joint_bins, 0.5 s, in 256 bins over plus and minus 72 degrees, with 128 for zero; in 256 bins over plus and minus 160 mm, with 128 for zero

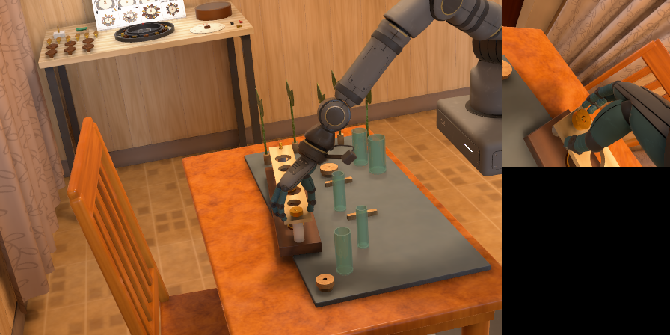R joints -32 48 -15 90 39 8 -27, 581 196 109, 0 -1 -100, 97 26 0, 49, tips 13 8 105, 18 70 105, 4 70 105. Torso joints 578. Base. Camera 752 1483 845, -6 -90 -43, -99 12 -11

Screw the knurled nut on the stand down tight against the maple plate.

170 137 171 114 118 152 66 151 128 128 128 128 128 128 128 127 128 128 128 128 128
